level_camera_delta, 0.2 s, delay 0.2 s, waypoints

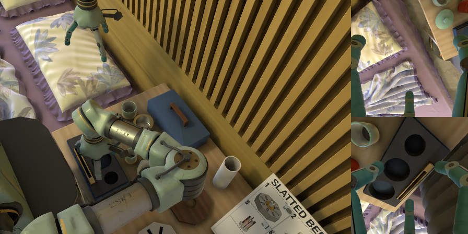R -132 872 417, 0 100 0, -78 0 -62, 91, tips 0 -54 147, 46 27 147, -47 27 147. L -193 718 777, 0 100 0, 57 0 -82, 142, tips 0 82 147, 71 -41 147, -71 -41 147. Camera 1741, 11 82 57, 99 -13 0

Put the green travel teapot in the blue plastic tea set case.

R559499500500488499500t500499500i500500500m500500500 L500500500500500500500
